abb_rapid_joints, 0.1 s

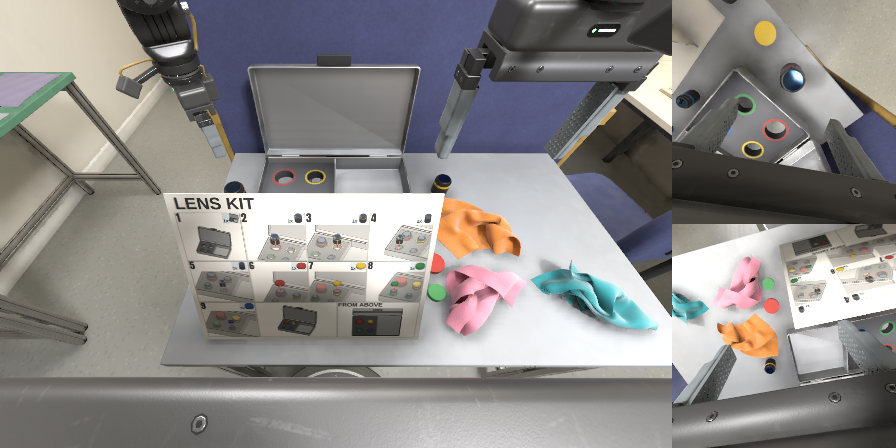R joints 144 29 -90 123 -84 53 -172, 346 -173 380, 0 0 -100, 0 100 0, 110. L joints 127 22 -131 87 -67 35 91, 582 262 219, 0 0 -100, 85 53 0, 93. Torso joints 661. Base. Head 0 54. Camera 123 0 547, 58 0 -81, 0 -100 0
T_ROB_R: MoveAbsJ [143.6,28.9,-90.2,123.3,-83.7,53.1,-172.4], vmax, fine, tool0;
T_ROB_R: g_MoveTo 110.0;
T_ROB_L: MoveAbsJ [127.3,22.4,-131.2,86.9,-67.1,35.4,90.9], vmax, fine, tool0;
T_ROB_L: g_MoveTo 93.3;
Set_torso [660.6];
Set_base [0.0,0.0,0.0];
Set_head [0.1,54.3];

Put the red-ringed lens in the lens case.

T_ROB_R: MoveAbsJ [143.5,28.9,-90.2,123.4,-83.6,53.0,-172.3], vmax, fine, tool0;
T_ROB_L: MoveAbsJ [126.3,22.8,-131.5,87.5,-66.2,34.3,81.9], vmax, fine, tool0;
T_ROB_L: g_MoveTo 89.3;
